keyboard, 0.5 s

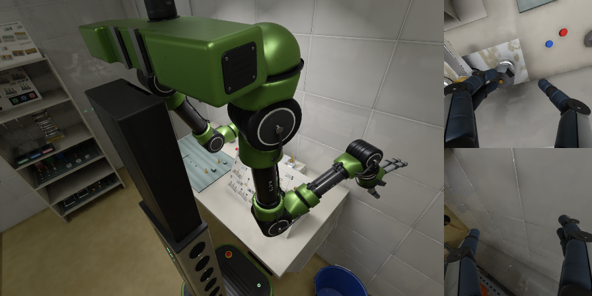R 537 645 543, 82 50 26, 44 -86 28, 126, tips 0 -75 146, 12 74 147, -12 74 147. L 130 769 1075, 0 100 1, -34 -1 94, 68, tips 0 43 145, 12 -42 146, -12 -42 147. Base. Camera 939, -7 61 79, 99 12 0

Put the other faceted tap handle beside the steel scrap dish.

L> d9 f33 s10
